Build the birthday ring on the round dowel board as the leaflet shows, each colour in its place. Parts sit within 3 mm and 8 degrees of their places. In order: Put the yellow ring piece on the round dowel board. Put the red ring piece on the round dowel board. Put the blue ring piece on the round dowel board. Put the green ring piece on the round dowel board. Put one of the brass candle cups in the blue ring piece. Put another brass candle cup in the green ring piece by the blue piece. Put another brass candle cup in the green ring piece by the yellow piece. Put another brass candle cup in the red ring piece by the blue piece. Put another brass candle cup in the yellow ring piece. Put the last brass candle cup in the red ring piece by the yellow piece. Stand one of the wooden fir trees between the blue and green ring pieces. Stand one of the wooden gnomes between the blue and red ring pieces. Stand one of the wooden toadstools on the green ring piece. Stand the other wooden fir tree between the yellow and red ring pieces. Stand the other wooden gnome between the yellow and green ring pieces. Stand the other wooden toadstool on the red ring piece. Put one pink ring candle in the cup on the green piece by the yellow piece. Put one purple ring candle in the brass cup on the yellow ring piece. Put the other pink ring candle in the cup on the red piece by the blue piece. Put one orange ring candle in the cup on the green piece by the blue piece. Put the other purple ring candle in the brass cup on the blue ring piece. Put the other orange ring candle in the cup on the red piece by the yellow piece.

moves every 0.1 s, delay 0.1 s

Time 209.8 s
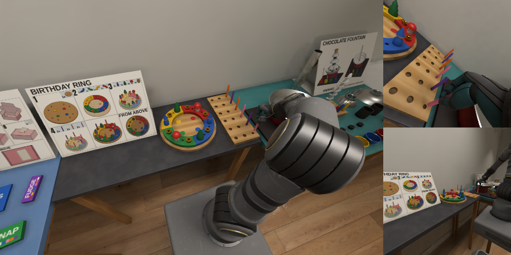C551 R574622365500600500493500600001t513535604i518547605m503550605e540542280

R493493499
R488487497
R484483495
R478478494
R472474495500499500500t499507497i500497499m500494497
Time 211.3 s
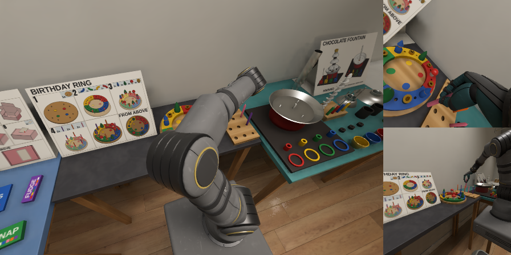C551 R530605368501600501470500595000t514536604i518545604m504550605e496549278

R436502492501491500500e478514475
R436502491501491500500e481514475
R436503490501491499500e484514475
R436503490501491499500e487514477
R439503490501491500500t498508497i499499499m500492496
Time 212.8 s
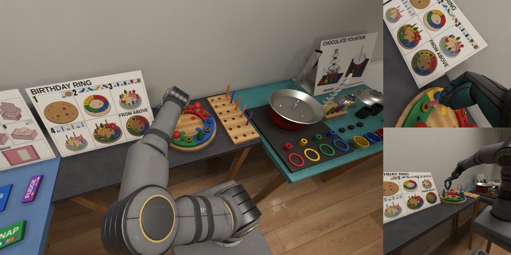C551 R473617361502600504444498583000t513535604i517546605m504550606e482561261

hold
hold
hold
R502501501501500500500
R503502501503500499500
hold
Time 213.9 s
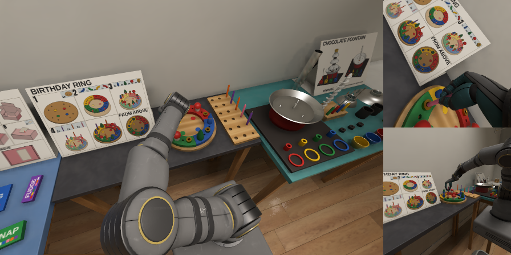C551 R474620361503600507444496583000t513535604i517546605m504550606e482562261

R501504501
R501504501
R501504501
R500504501
hold
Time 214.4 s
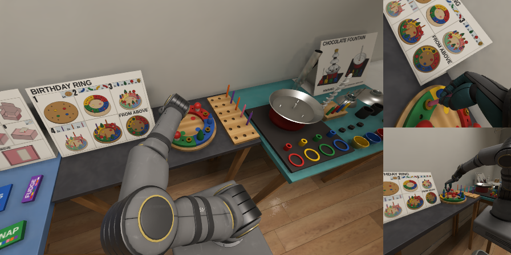C551 R473622361503600507444496583000t513535604i517546605m504550606e482562261

hold
hold
hold
R501501501
R501502501
R501504501e503497502
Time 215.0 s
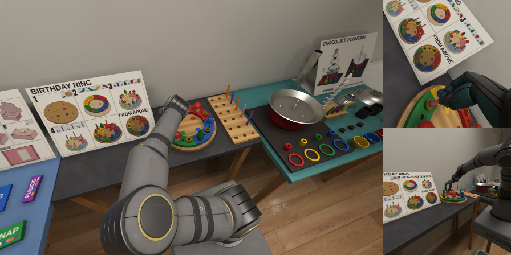C551 R473622361503600507444496583000t513535604i517546605m504550606e482562261

R501504501
hold
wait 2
R500502500
R500503500
R500504500
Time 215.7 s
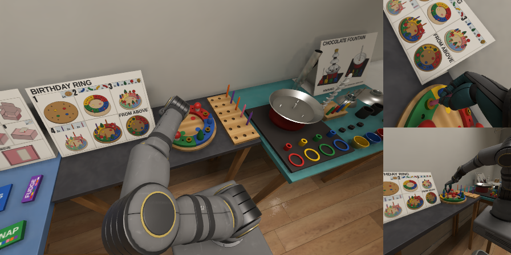C551 R473624361503600507444496583000t513535604i517546605m504550605e482561262

R501505500t498506498i500499500m500493497
Rt498507497i500499499
R501504501t498508497i500498499m500493497
Ri500496498
hold
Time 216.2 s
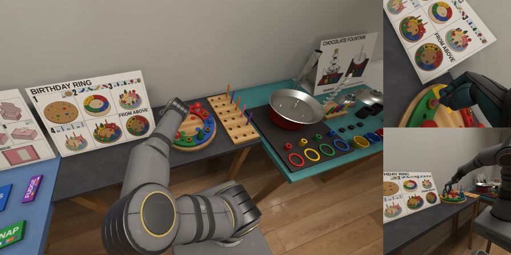C551 R473625361503600507444496583000t513536604i517545604m503549605e482561262

hold
Rt499503499i500499500m500497499
Rt501500500i500501500m500499500
Rt500499500i500502500m500501500
Rt500498500i500503500m500502500
Rt499498500i500503501m500502500
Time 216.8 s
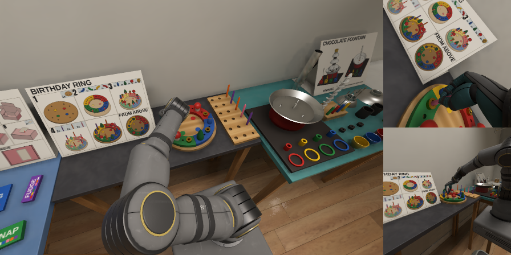C551 R473625361503600507444496583000t514534604i518545603m503550605e482561262

Rt499497500i500504501m500503500
Rt499489500i500510501m500508500
Rt500488500i500510501m500508500
Rt500490500i500508501m500505500
hold
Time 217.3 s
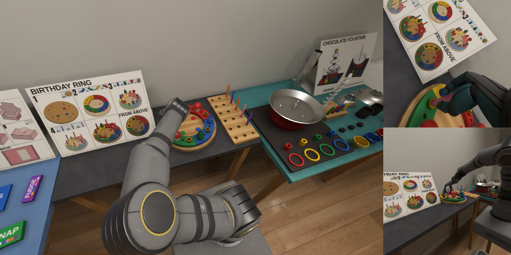C551 R473625361503600507444496583020t513524604i518555605m503558605e482561262

Ri500502500
hold
Ri500501500
hold
hold
R500495500
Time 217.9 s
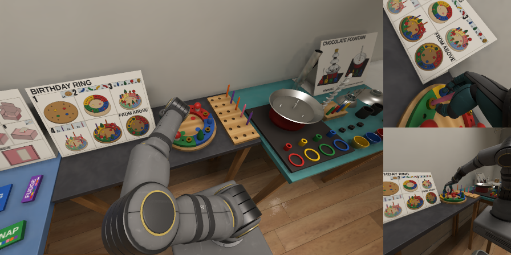C551 R473625361503600507444496583025t513521604i518558605m503559605e482561262

R500489500
R500481500
R500474500
R501466501
R503462502
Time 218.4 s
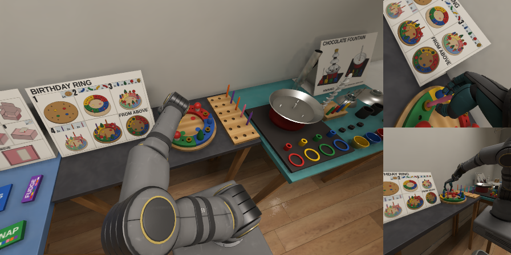C551 R473618361503600507444496583026t513521604i518558605m503559605e483561260

R512467504499502500500
R524476505499504501500
R540488508499507501500
R553497510499509501500
R562502511499510501500e509488517
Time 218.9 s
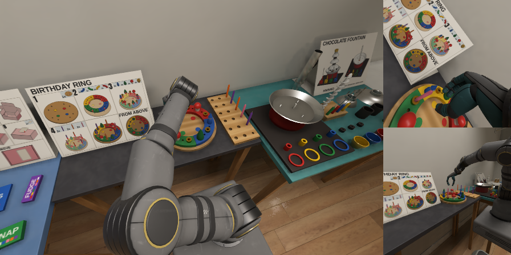C551 R480607362503600506447496585026t513521604i518558605m503559605e484560261

R566504511499511501500e511486520
R566505510499512501500e513485523
R566505511498512500500e514486525
R566505511498512500500e517486528
R567505511498512501500e521485530
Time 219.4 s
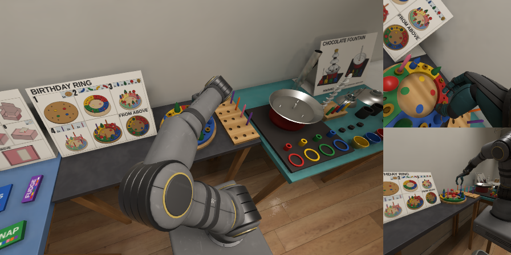C551 R507609366502600504462497592026t513521604i518558605m503559605e488554270

R568504511499511501500e526485530
R568504512499511501500e531484530
R568504513499511500500e536485528
R567505513499512500500e540486527
R565505512499512500500e543488524
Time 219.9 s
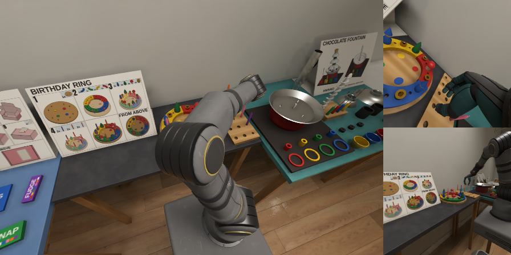C551 R538611372501600501479499598026t513521604i518558605m503559605e500547283

R563506512499511500500e543492522
R558507512500508500500e539497524
R552509512500506500500
R542516511
R531525509
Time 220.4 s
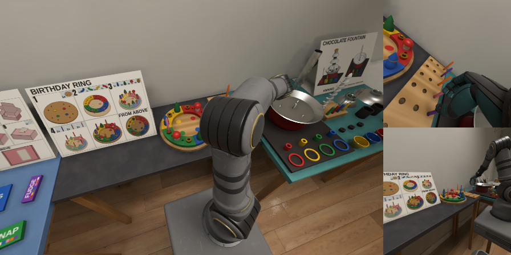C551 R563614377500600500492500600026t513521604i518558605m503559605e517544294

R519531505
R509533502
R503529500
R500524500
R500518500
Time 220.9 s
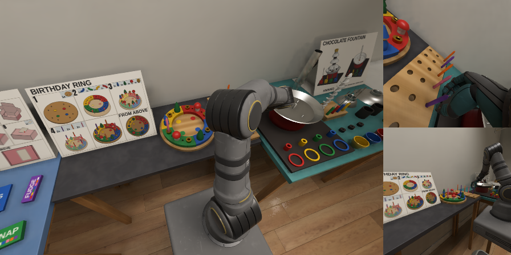C551 R570627378500600500493500600026t513521604i518558605m503559605e520549305

R500513500
R500508501
hold
hold
Rt500502500i500497500m500497500
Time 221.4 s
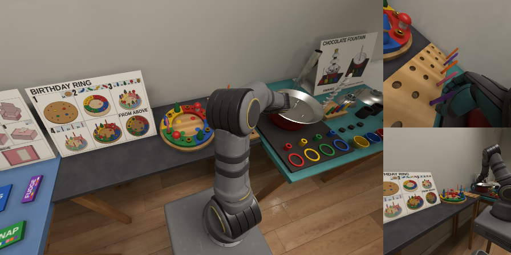C551 R570631378500600500493500600026t513521604i518558605m503559605e521550307

Rt500504500i500495500m500495500
Ri500495500
Rt500504500i500495500m500495500
Rt500503500i500495500m500495500
Rt500503500i500495500m500495500
Rt500503500i500494500m500495500
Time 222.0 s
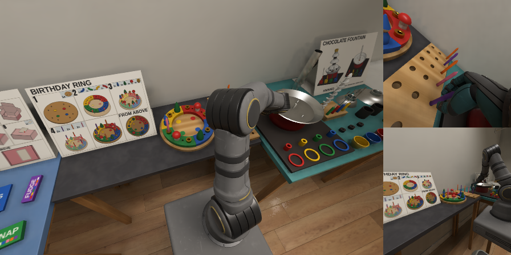C551 R570631378500600500493500600015t513525604i518552605m503553605e521550307

Rt500504500i500494500m500495500
Rt500504500i500494500m500495500
Ri500495500m500494500
Rt500501499m501499499
Rt500506498i500496498m501499498
